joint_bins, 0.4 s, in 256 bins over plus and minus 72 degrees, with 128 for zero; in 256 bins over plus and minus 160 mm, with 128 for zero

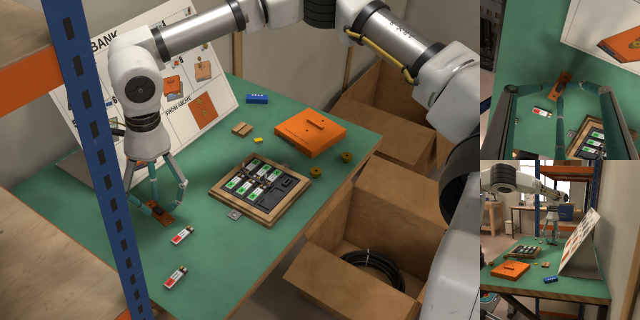R joints 111 26 -113 82 -74 77 -24, 592 -50 874, 0 0 -100, -24 -97 0, 31, tips 0 -22 199, 19 11 199, -19 11 199. Torso joints 273. Camera 94 429 1582, 40 -63 -66, -85 -53 -1

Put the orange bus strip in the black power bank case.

127 128 128 128 127 127 128 46 128 128 128 128 128 128 128 128 128 128
